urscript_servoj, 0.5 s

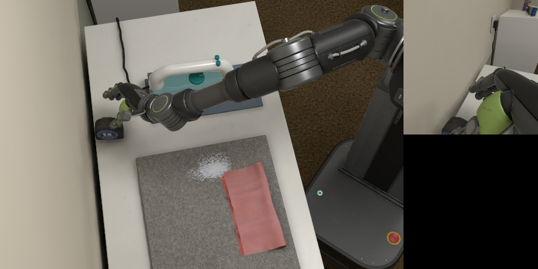R joints 117 14 -39 73 138 29 -23, 477 -606 126, 48 -45 -75, -68 -73 1, 65, tips 16 9 113, 25 91 112, 6 91 114, -12 92 111, -28 89 95. Torso joints 821. Camera 935 32 1459, -35 -28 -89, -58 81 -3
servoj([2.0343, 0.2431, -0.6861, 1.2697, 2.4061, 0.5092, -0.4075])
rq_move(55)
set_thumb([0.016, 0.009, 0.113])
set_index([0.025, 0.091, 0.112])
set_middle([0.006, 0.091, 0.114])
set_ring([-0.012, 0.092, 0.111])
set_little([-0.028, 0.089, 0.095])
set_torso([0.821])

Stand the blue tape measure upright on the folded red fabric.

servoj([1.9740, 0.2566, -0.6673, 1.2370, 2.3855, 0.5087, -0.3343])
rq_move(54)
set_little([-0.029, 0.091, 0.095])
set_torso([0.822])
